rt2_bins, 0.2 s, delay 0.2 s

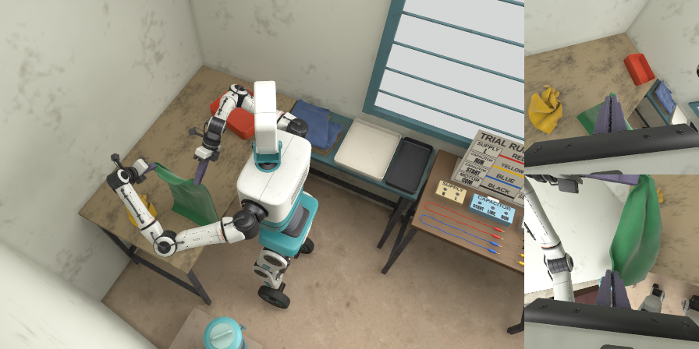R 322 148 1209, 14 61 -78, 1 -79 -61, 5. L 551 153 1182, 11 -69 -72, -50 -66 56, 3. Base. Camera -322 742 2596, 26 -45 -85, -90 -43 -4

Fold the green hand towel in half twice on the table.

0 128 111 112 118 132 123 248 127 111 113 129 125 127 255 128 128 128
